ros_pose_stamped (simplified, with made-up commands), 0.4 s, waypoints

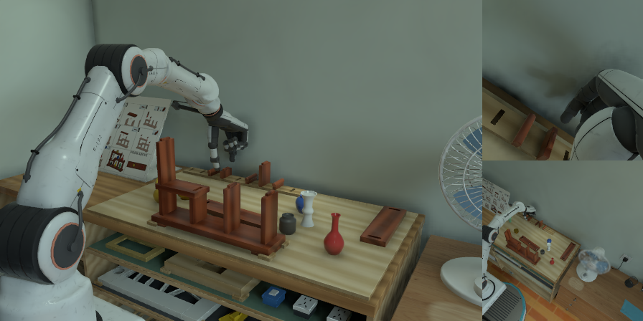R 849 172 77, 6 0 -100, 100 0 6, 43, tips 21 22 177, 21 111 178, 9 62 105, -14 57 94, -30 55 85. Base. Camera -297 -606 475, 82 51 -28, 53 -85 0
pose: {position: {x: 0.8488, y: 0.1723, z: 0.0774}, orientation: {x: 0.708, y: 0.705, z: 0.021, w: 0.023}}
gripper: {position: 0.0432}
thumb: {thumb_x: 0.0210, thumb_y: 0.0219, thumb_z: 0.1767}
index: {index_x: 0.0211, index_y: 0.1109, index_z: 0.1780}
middle: {middle_x: 0.0091, middle_y: 0.0620, middle_z: 0.1051}
ring: {ring_x: -0.0142, ring_y: 0.0571, ring_z: 0.0936}
little: {little_x: -0.0305, little_y: 0.0554, little_z: 0.0849}
base: {forward: 0.0000, left: 0.0000, turn_left: 0.000}

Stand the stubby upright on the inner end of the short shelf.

pose: {position: {x: 0.8537, y: 0.1725, z: 0.0415}, orientation: {x: 0.711, y: 0.702, z: 0.023, w: 0.028}}
gripper: {position: 0.0418}
thumb: {thumb_x: 0.0209, thumb_y: 0.0222, thumb_z: 0.1767}
index: {index_x: 0.0211, index_y: 0.1107, index_z: 0.1779}
middle: {middle_x: 0.0091, middle_y: 0.0620, middle_z: 0.1046}
little: {little_x: -0.0302, little_y: 0.0554, little_z: 0.0845}
base: {forward: 0.0000, left: 0.0002, turn_left: 0.000}
